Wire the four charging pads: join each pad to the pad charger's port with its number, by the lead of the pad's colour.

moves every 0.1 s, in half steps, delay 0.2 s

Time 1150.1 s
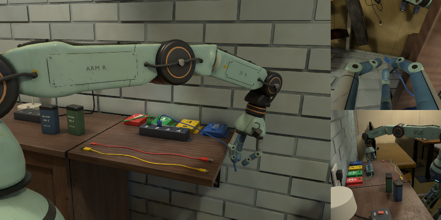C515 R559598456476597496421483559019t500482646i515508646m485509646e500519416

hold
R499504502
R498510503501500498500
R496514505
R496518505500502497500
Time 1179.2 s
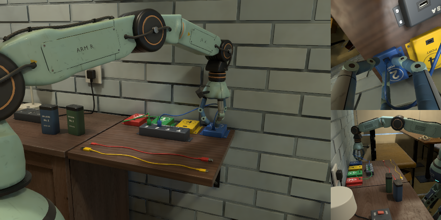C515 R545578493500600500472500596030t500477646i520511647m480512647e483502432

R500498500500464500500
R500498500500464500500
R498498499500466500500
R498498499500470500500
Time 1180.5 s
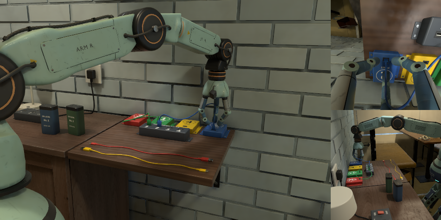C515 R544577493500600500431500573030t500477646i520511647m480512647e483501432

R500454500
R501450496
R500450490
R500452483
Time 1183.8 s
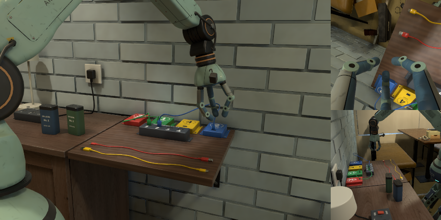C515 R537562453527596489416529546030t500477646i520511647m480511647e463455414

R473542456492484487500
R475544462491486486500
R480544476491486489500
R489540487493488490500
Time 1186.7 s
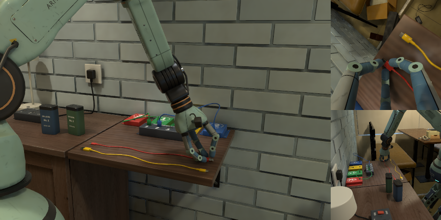C515 R530588440545588486416547526015t500485645i514507645m486507645e464459419

Rt500503499m507497497
Rt500503499i492498497m508497497
hold
Rm508498497
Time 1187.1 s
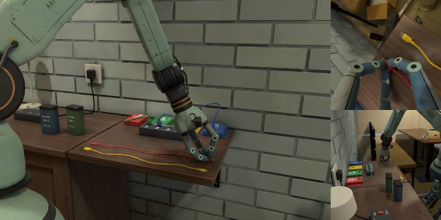C515 R530587440545588486416547526009t500489643i513504644m488504644e464459419

hold
hold
hold
hold
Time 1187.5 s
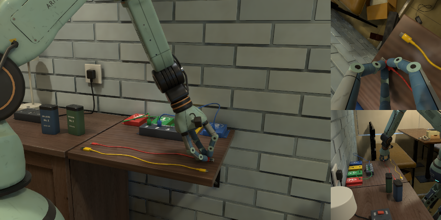C515 R530587440545588486416547526007t500491643i513504645m489503644e464459419

hold
hold
hold
hold
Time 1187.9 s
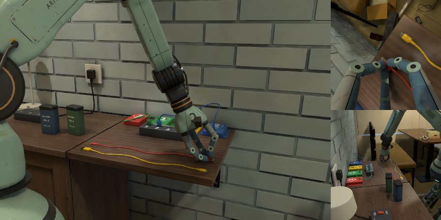C515 R530587440545588486416547526007t500491643i513504645m489503644e464459419

hold
hold
hold
hold
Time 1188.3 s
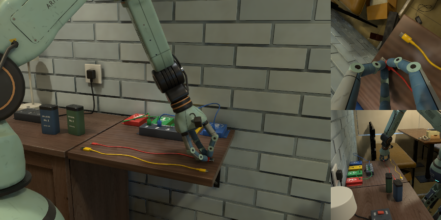C515 R530587440545588486416547526007t500491643i513504645m489503644e464459419

hold
hold
hold
hold
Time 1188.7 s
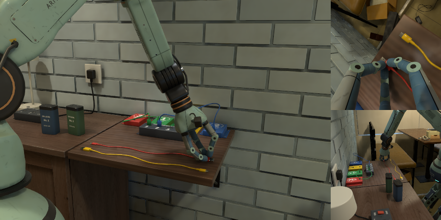C515 R530587440545588486416547526006t500491643i513504645m490503644e464459419

hold
hold
hold
hold
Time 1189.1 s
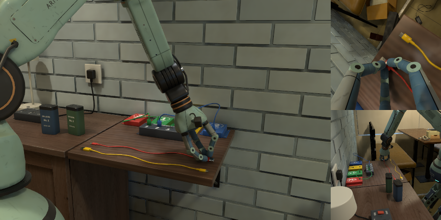C515 R530587440545588486416547526006t500491643i513504645m490502644e464459419

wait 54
R503496500
R506490499
R510490497500502500500
R512494497500504500500
R517498497500506500500
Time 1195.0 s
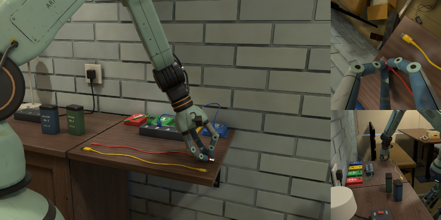C515 R531586440545588486416547526006t500491643i513505645m491502643e464459418

R520500500500508500500
R522500501500506500500
R520500502500506500500
R518500503
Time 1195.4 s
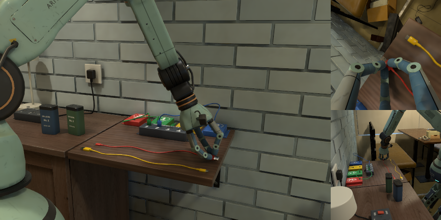C515 R534586439544588484417547530006t500491643i512505645m491502643e466460418

R512500501500502500500
R506498502
hold
R500500500
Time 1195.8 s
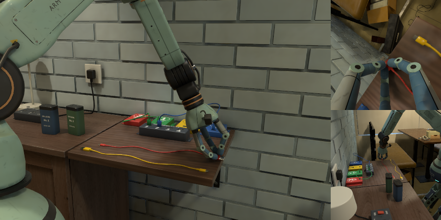C515 R538586440543589483418546532006t500491643i512505645m491502643e467461418

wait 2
R506500499
R513498499502502504500
R521500498503502507500
R526500499503500510500
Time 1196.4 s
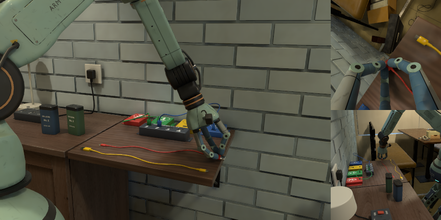C515 R538585440543589483417546533006t500491643i512505645m491502643e468462418

R526502499503500510500
R523502499504500508500
R523500499504500508500
R521500498505500511500
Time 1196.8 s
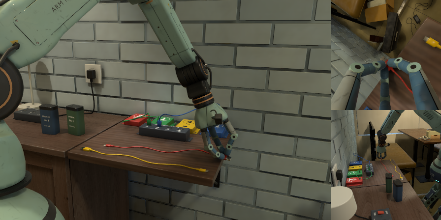C515 R544586439537592485415540534006t500491643i512505645m491502643e472464417

R520504497505500514500
R518506498507500517500
R518508498508500520500
R518510498509498521500
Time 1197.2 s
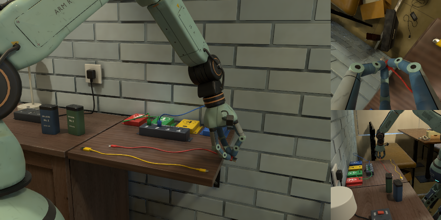C515 R548586439528595489412530536006t500491643i512505645m491502643e477467415

R516512499509498521500
R514514498509500521500
R513514499509500521500
R513516499511500523500
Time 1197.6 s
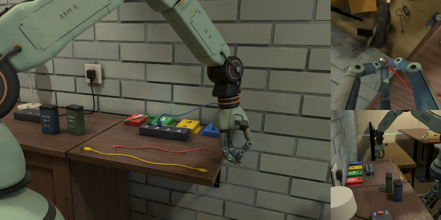C515 R551589439513599495408514536006t500491643i512506645m491502643e484472412

R512518501511500523500
R512518501509500521500
R510518497509500521500
R508518496509500521500
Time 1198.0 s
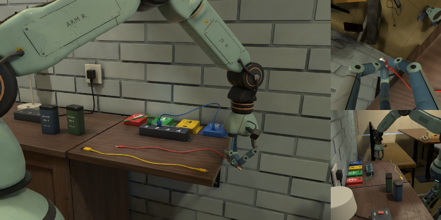C515 R553592439496600502407495537006t500491643i512506645m491502643e491481410

R507520497509500521500
R506522499508500523500
R506522499509500521500
R506522499508502520500
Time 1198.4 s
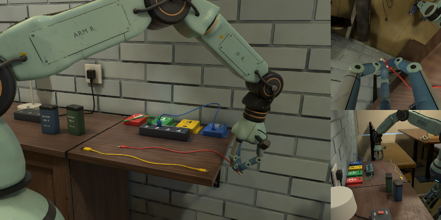C515 R554596439479597509409478536006t500491643i512506645m491502643e499492407

R503522500508500520500
R502524501509500519500
R503524500507500517500
R502522497505500516500
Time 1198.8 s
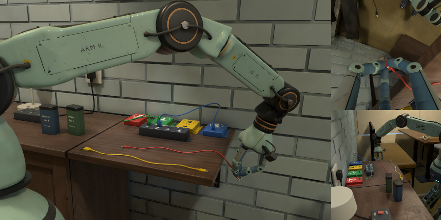C515 R555601439464592514414462534006t500491643i512506645m491502643e504506404

R501516498505500514500
R502512501504500508500
R500506500504502505500
R500502500
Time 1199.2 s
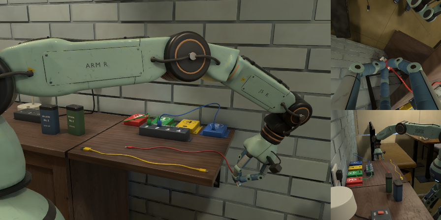C515 R555605439455587518419451532006t500491643i512506645m491502643e507518402

R500500500500500500500
hold
hold
Rt500496502i497499498m500503500
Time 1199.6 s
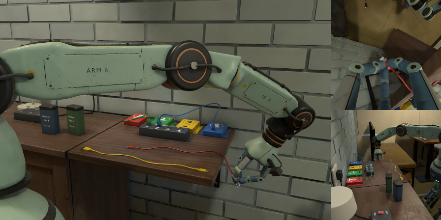C515 R555606439453586519420450532006t500491643i512506645m491502643e507519402

Rt500488503i505504500m492508502
Rt500483503i511508501m486511503
Rt500486502i511508501m486511503
Rm491506502
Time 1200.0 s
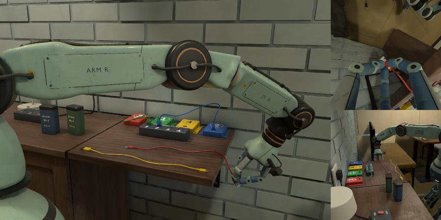C515 R555606439454587519420450532015t500483645i514507645m487506644e507519402

Ri503502501
hold
hold
hold
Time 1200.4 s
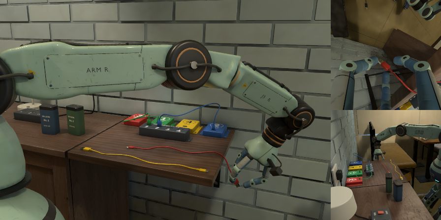C515 R555606439454587519420450532039t500473647i524514646m476514647e507519402

hold
hold
hold
hold
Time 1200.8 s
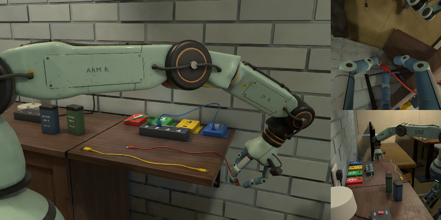C515 R555606439454587519420450532039t500473647i523514647m476514647e507519402

hold
hold
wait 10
R500500503499498494500
R499502504495498489500
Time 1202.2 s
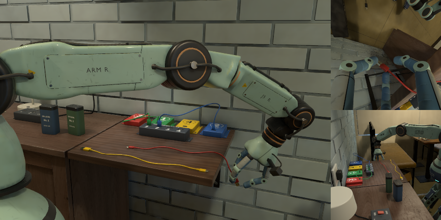C515 R555606439454587519420450532039t500473647i523514647m476514647e507519402

R497504508495498484500
R497504510494496478500
R497502510492494477500
R497502510492494477500
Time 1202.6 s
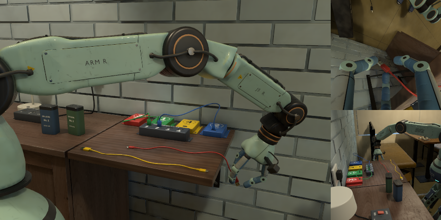C515 R555607441464592515414461532039t500473647i523514647m476514647e505509405

R497502510492496477500
R497502510490496476500
R496502512492496477500
R497502510494496481500
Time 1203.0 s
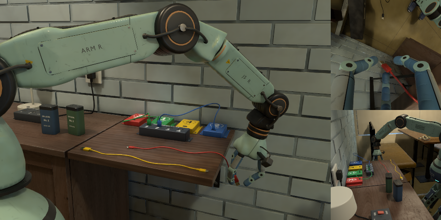C515 R555607443480598508407478530039t500473647i523514647m476514647e500499410

R500502507495496486500
R499502504495498489500
hold
hold
